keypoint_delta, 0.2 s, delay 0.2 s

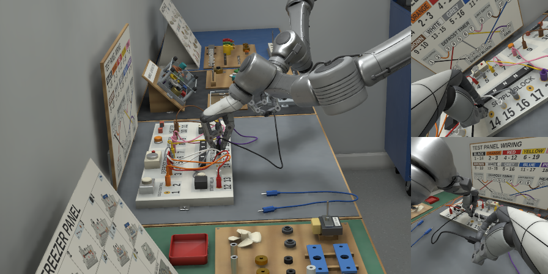R 140 610 1828, 11 82 -56, -98 1 -18, 0, tips 18 42 123, 23 62 124, 7 48 71, -11 45 63. L -1 653 1718, 0 100 0, 100 0 -2, 0, tips 17 -39 134, 17 -60 135, 7 -48 68, -11 -47 60. Base. Camera 734, -2 34 94, 100 5 0

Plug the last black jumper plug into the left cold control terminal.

R501501498505499501496500499t502522489i500480488m500501498r500501499 L500500498t504465483i507535480m500500500 B500500500
